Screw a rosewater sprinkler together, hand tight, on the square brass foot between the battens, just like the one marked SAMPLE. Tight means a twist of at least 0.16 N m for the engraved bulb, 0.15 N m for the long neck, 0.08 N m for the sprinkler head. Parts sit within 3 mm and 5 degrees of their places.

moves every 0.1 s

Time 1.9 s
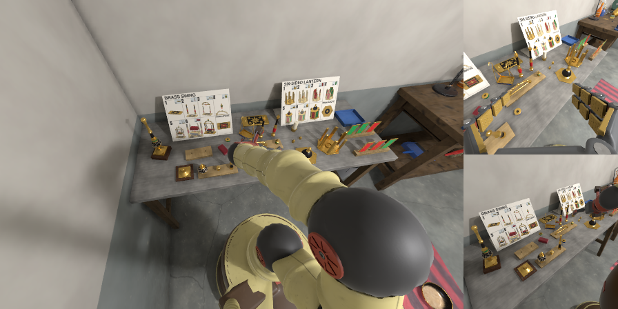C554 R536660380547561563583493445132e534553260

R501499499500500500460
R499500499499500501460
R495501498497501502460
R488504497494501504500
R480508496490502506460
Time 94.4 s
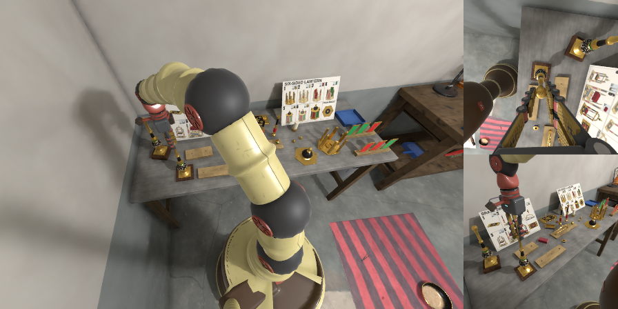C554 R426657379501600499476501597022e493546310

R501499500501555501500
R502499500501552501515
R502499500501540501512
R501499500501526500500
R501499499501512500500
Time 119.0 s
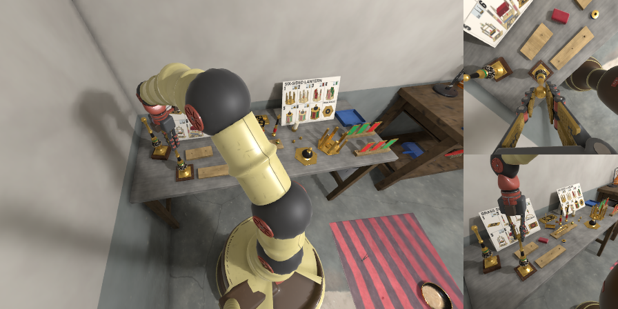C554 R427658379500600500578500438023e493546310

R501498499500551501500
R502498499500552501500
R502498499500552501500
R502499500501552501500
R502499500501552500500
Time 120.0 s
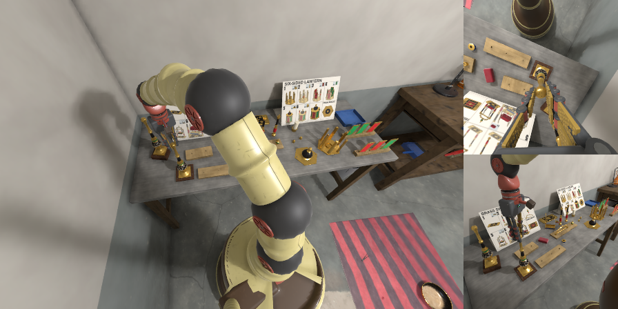C554 R426658379500600500413500451023e493547310

R502499499500551501500
R502499499500552501500
R501499499500552500500
R501499499500552500500
R501499499500552501500
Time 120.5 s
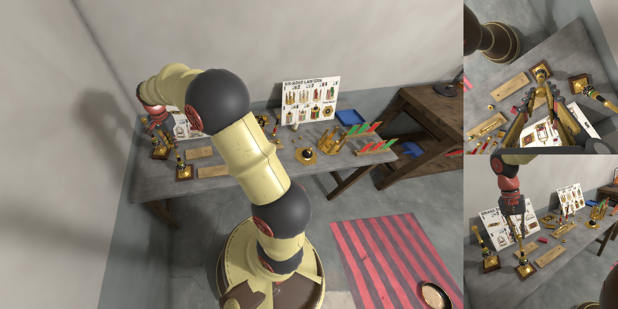C554 R426658379500600500410501544023e493547310

R501499500501552501500
R501499500501551501500
R501499499500546501500
R501499499500539501500
R501499499501531501500
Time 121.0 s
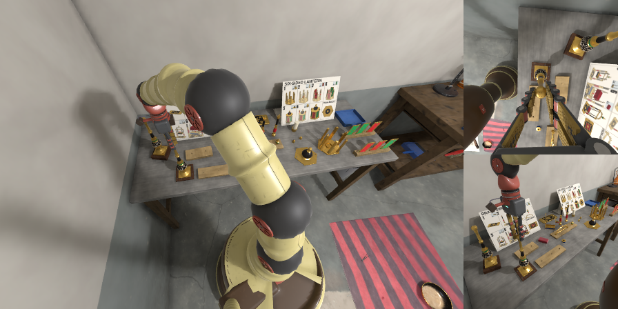C554 R426659379500600499471501596023e493547310

R501499499501523501500
R501499499500516500500
R501499500500511500500
R501499500500506500500
hold
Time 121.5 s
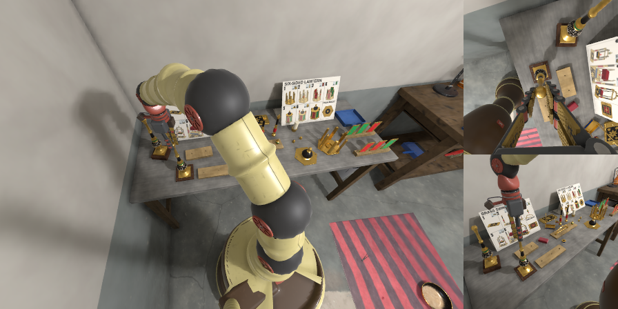C554 R426659379500600500505500600022e493547310

hold
R501499499500505501500
R501499499500509501500
R501499499500509500500
R501499499500508500500
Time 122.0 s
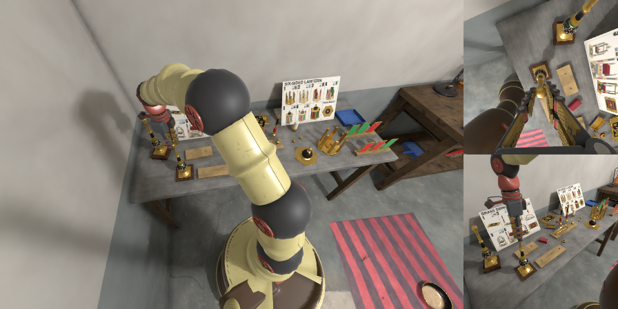C554 R426659379500600500515500599022e493547310

hold
hold
R502499499500501500515
R502499500500501500513
hold
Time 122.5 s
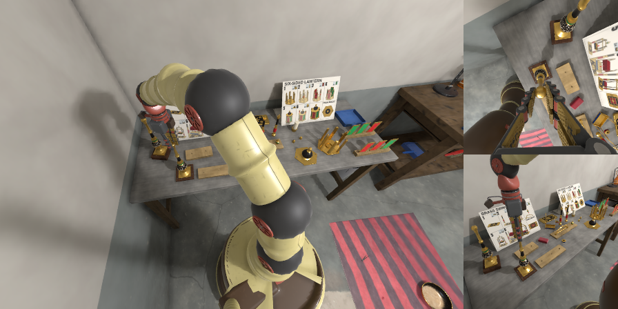C554 R426659379500600500519500598022e493547310

hold
hold
R501498499
hold
hold
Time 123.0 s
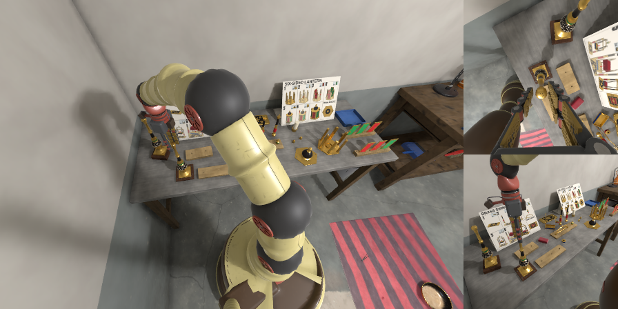C554 R426659379500600500519500598036e493547310

R502497500500500501524
R503491500
R504483501501500500500
R510474503503501502500
R518470506506503505500
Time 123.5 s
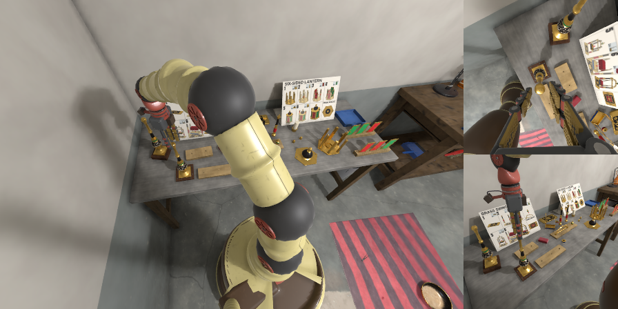C554 R428653380499600502520499598045e497544307

R528472510514505512500
R534477513521506519500
R535480512527506522500
R531483512528506522500
R522488509522505517500
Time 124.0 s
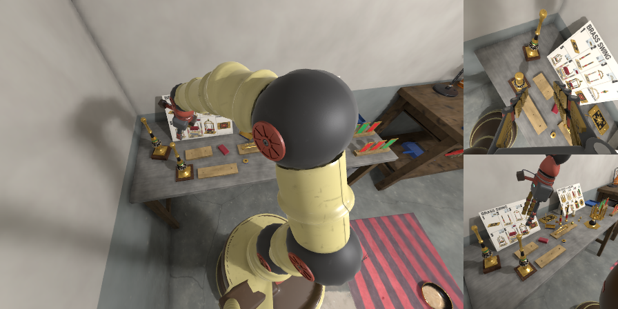C554 R443641387469586540535471589060e519534285

R514493507515503510500
R506497504508502505500
hold
R502499500500500500500
hold
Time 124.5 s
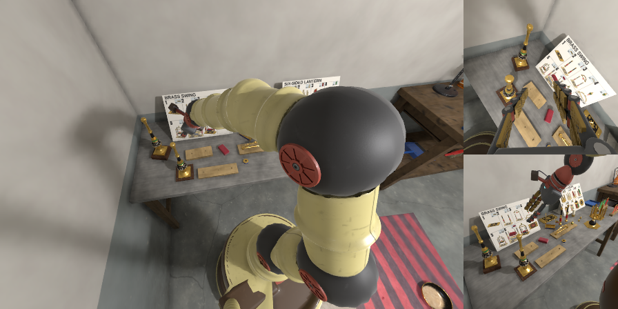C554 R446640389462576553541463583060e524534279

hold
hold
R502498499
hold
hold
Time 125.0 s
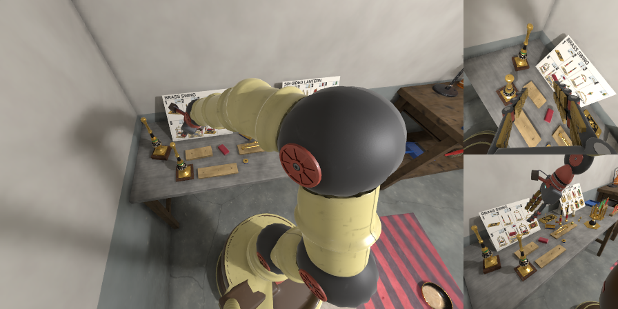C554 R447640389463576552541463583060e524534279

hold
hold
hold
hold
hold
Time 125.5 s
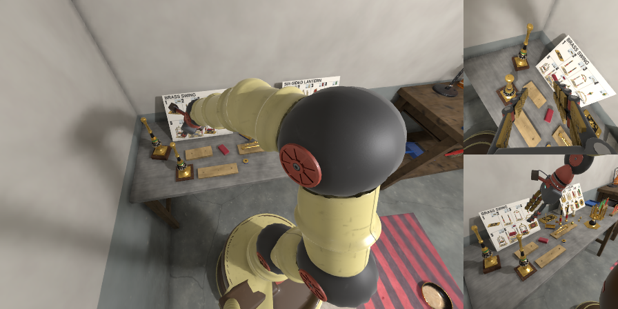C554 R447640389463576552541463583060e524534279

done
